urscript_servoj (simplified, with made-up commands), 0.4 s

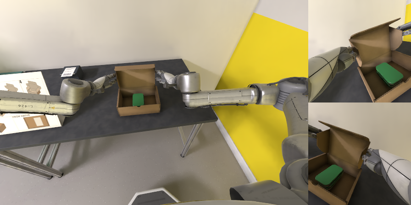R joints 56 61 -76 124 14 -52 102, 639 -115 992, 21 37 -91, 97 6 25, 39, tips 31 106 99, 20 156 103, 4 165 110, -19 157 105. L joints 81 65 -109 117 0 -34 128, 650 125 992, 18 -38 -91, -96 14 -25, 37, tips 31 -106 100, 20 -155 104, 5 -162 115, -19 -156 105. Torso joints 757. Base. Camera 135 -12 1453, 66 -10 -75, -15 -99 0
right: servoj([0.9790, 1.0661, -1.3185, 2.1587, 0.2466, -0.9063, 1.7747])
right: rq_move(160)
right: set_thumb([0.031, 0.106, 0.099])
right: set_index([0.020, 0.156, 0.103])
right: set_middle([0.004, 0.165, 0.110])
right: set_ring([-0.019, 0.157, 0.105])
left: servoj([1.4189, 1.1420, -1.8945, 2.0485, -0.0020, -0.5912, 2.2353])
left: rq_move(164)
left: set_thumb([0.031, -0.106, 0.100])
left: set_index([0.020, -0.155, 0.104])
left: set_middle([0.005, -0.162, 0.115])
left: set_ring([-0.019, -0.156, 0.105])
set_torso([0.757])
set_base([0.000, 0.000, 0.0000])

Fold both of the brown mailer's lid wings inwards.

right: servoj([0.8951, 1.0718, -1.3332, 2.2398, 0.0675, -0.9457, 1.8088])
right: set_thumb([0.031, 0.105, 0.101])
right: set_index([0.040, 0.153, 0.106])
right: set_middle([0.004, 0.166, 0.110])
right: set_ring([-0.020, 0.156, 0.105])
left: servoj([1.3165, 1.1701, -1.8561, 2.1333, -0.1608, -0.6744, 2.2473])
left: rq_move(163)
left: set_thumb([0.031, -0.105, 0.101])
left: set_index([0.037, -0.155, 0.104])
left: set_middle([0.005, -0.166, 0.109])
left: set_ring([-0.019, -0.157, 0.105])
set_base([0.000, 0.000, -0.0002])
